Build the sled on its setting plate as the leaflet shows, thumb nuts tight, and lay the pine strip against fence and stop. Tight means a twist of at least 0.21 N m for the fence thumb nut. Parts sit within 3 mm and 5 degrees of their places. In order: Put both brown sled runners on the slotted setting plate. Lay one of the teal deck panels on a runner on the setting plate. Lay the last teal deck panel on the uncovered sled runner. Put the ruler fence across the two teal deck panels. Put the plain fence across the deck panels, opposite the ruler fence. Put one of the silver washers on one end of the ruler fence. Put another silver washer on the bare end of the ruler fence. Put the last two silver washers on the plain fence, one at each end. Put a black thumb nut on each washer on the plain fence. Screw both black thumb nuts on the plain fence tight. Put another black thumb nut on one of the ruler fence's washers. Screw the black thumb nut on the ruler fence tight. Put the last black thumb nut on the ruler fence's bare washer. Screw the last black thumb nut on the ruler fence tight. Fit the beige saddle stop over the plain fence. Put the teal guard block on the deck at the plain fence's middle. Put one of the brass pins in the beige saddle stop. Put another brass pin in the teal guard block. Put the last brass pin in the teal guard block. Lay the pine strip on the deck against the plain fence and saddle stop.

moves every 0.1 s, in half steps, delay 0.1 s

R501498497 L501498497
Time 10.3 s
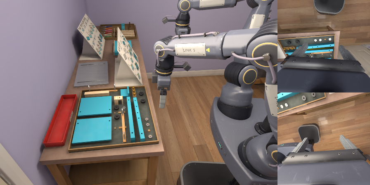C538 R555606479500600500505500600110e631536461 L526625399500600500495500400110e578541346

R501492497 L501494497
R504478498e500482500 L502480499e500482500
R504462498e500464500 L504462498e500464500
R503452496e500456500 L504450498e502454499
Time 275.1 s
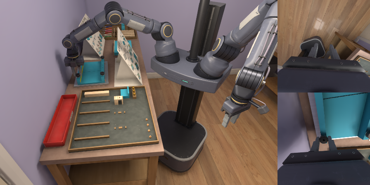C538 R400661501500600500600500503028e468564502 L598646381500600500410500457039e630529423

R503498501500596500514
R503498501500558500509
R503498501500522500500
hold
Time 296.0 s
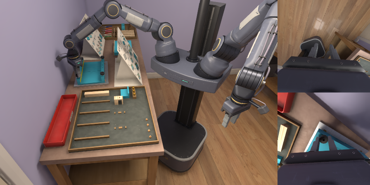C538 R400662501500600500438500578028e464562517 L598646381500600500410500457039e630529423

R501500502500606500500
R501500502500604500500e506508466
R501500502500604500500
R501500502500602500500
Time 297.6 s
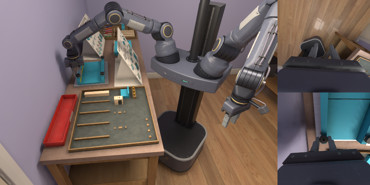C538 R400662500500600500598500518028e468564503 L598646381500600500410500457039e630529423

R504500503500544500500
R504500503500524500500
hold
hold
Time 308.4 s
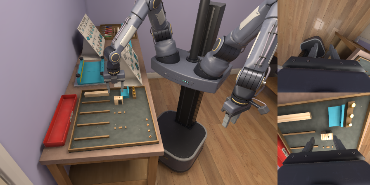C538 R470658451499600501599500510064e514540478 L598646381500600500410500457039e630529423

R509500496
hold
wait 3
R497498504
hold
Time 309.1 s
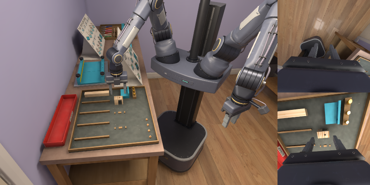C538 R472658449500600501599500511064e516541477 L598646381500600500410500457039e630530423

hold
hold
R499522503
R500544504498498501500
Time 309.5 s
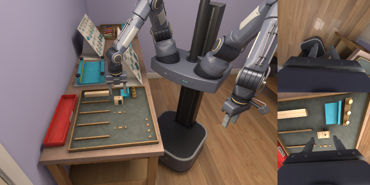C538 R471658449500600501599500511064e515541477 L598646381500600500410500457039e630530423

R500548504
R499540503
R501532502
R501526502
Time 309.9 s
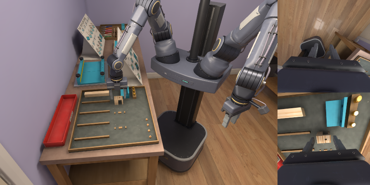C538 R471668450500600501599500512064e512546473 L598646381500600500410500457039e630530423

R501514502
hold
hold
R501498502500500500477
hold
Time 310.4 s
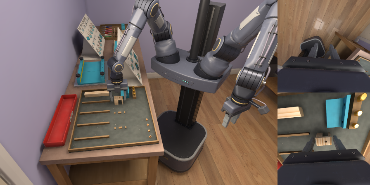C538 R471671450500600500599500512064e510548472 L598646381500600500410500457039e630529423

hold
R499500503
hold
hold
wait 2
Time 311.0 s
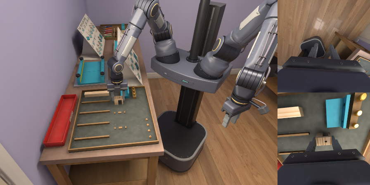C538 R471671449500600500599500512049e510548472 L598646381500600500410500457039e630529423

R499474503
R498448505
R495432509
R487426515
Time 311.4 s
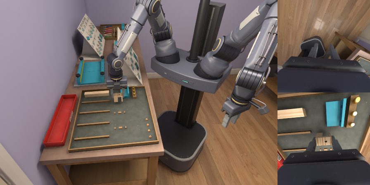C538 R471664450500600500599500512049e512545474 L598646381500600500410500457039e630530423

R475426526
R463428538
R448448553
R435466568
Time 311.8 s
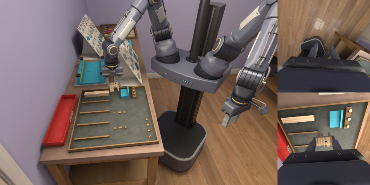C538 R465649456500600500599500512049e514536483 L598646381500600500410500457039e630530423

R430484579500498500500
R429494586
R437500589
R444500595
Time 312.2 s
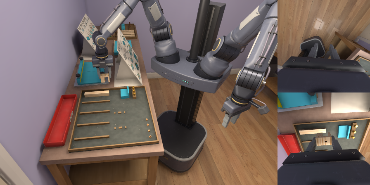C538 R450646473500600500599500513049e505534492 L598646381500600500410500457039e630530423

R453498599
R460498604501498502500
R469498609
R474500611500498500500
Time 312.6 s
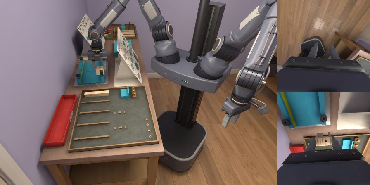C538 R440646495500600500599500514049e497533501 L598646381500600500410500457039e630530423

R479500606
R484498608
R486498612
R486498612500498500500
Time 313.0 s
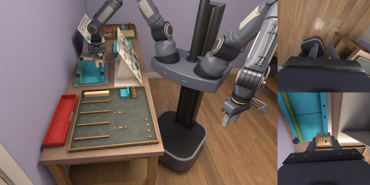C538 R435646518500600500599500515049e492532513 L598646381500600500410500457039e630530423

R484500613
R485502610
R487512605
R490526592
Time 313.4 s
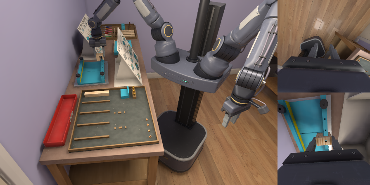C538 R431646542500600500599500516049e487533524 L598646381500600500410500457039e630530423

R493542563501498502500
R497548530
R498532510
R501510502
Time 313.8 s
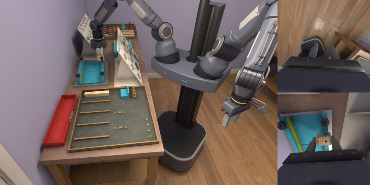C538 R430655553500600500599500517049e479539529 L598646381500600500410500456039e630530423

hold
hold
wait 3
R502498499
hold
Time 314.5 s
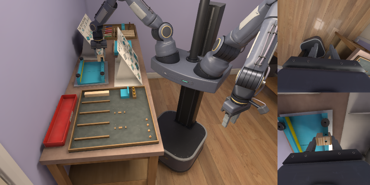C538 R430656553499600500599501516049e478540529 L598646381500600500410500457039e630530423

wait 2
R504500503
R504504504499502498500
R504508504
R504510503
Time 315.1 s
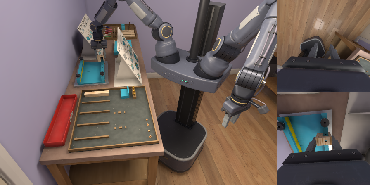C538 R430656553500600500599500516049e478540529 L598646381500600500410500457039e630530423

R504510503
R502510504
R501508502
R503510501
